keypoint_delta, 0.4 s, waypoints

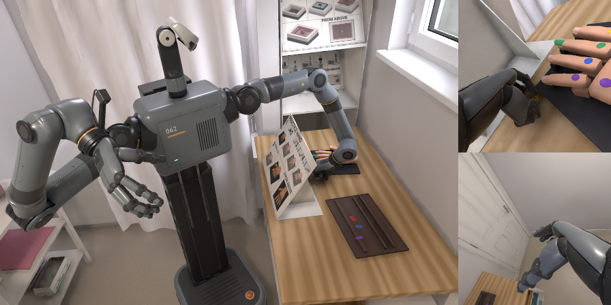R -188 377 483, 79 59 15, 2 22 -98, 96, tips 17 -13 122, 29 106 123, 6 107 125, -18 107 121. L 328 952 1122, 0 100 0, 92 0 -40, 0, tips 17 -39 107, 25 -62 109, 6 -44 70, -13 -41 63. Base. Camera 953, -6 56 83, 99 11 0

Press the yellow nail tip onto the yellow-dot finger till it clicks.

R500499500 L505500497504501497497501503t500499501i500501499m500500500r500500500 B500500500
